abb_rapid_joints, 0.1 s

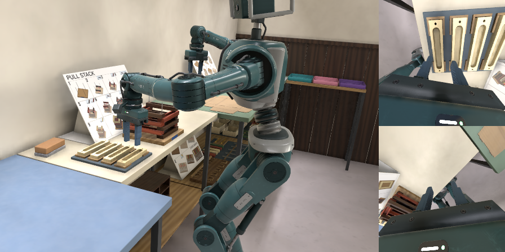R joints 114 86 -91 133 -73 105 -79, 292 -333 233, 1 -1 -100, -79 -62 0, 45. L joints 79 61 -86 108 83 -86 -73, 433 280 77, 0 0 -100, 86 -52 0, 45. Torso joints 364. Base. Camera 108 1356 493, 11 -95 -30, -99 -13 6
T_ROB_R: MoveAbsJ [113.8,86.0,-90.9,132.8,-73.4,105.4,-79.0], vmax, fine, tool0;
T_ROB_R: g_MoveTo 44.7;
T_ROB_L: MoveAbsJ [79.1,60.5,-86.5,108.1,83.2,-85.8,-73.4], vmax, fine, tool0;
T_ROB_L: g_MoveTo 45.0;
Set_torso [364.0];
Set_base [0.0,0.0,0.0];

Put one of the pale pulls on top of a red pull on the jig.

T_ROB_R: MoveAbsJ [113.6,86.0,-91.0,132.9,-73.5,105.3,-79.0], vmax, fine, tool0;
T_ROB_L: MoveAbsJ [78.5,62.9,-88.4,107.2,82.6,-83.1,-67.3], vmax, fine, tool0;
Set_torso [365.1];
